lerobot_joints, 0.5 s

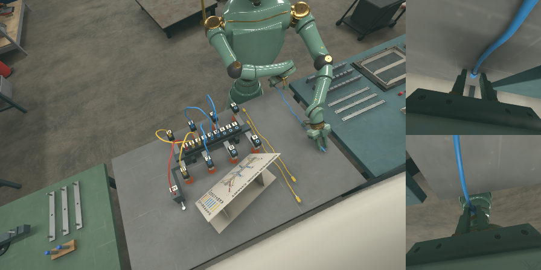R joints 84 -12 -99 84 132 -107 106, 277 108 65, -32 -14 -94, 40 -92 0, 15. L joints 72 22 -84 48 46 -56 -95, 731 288 18, 66 25 -71, -35 94 -1, 30. Torso joints 347. Base. Camera 1175 -270 1087, -49 -9 -87, 5 99 -13
{"right_j1.pos": 83.7, "right_j2.pos": -11.9, "right_j3.pos": -99.4, "right_j4.pos": 83.8, "right_j5.pos": 131.6, "right_j6.pos": -106.7, "right_j7.pos": 106.1, "right_grip.pos": 13, "left_j1.pos": 72.4, "left_j2.pos": 22.4, "left_j3.pos": -83.7, "left_j4.pos": 47.8, "left_j5.pos": 46.3, "left_j6.pos": -56.0, "left_j7.pos": -94.9, "left_grip.pos": 27, "t1.pos": 347.0, "forward.pos": 0.0, "left.pos": 0.0, "turn_left.pos": 0.0}

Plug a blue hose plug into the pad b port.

{"right_j1.pos": 83.7, "right_j2.pos": -11.9, "right_j3.pos": -99.4, "right_j4.pos": 83.8, "right_j5.pos": 131.6, "right_j6.pos": -106.7, "right_j7.pos": 106.2, "right_grip.pos": 0, "left_j1.pos": 72.4, "left_j2.pos": 22.3, "left_j3.pos": -83.7, "left_j4.pos": 47.6, "left_j5.pos": 46.3, "left_j6.pos": -55.9, "left_j7.pos": -95.0, "left_grip.pos": 0, "t1.pos": 347.0, "forward.pos": 0.0, "left.pos": 0.0, "turn_left.pos": 0.0}
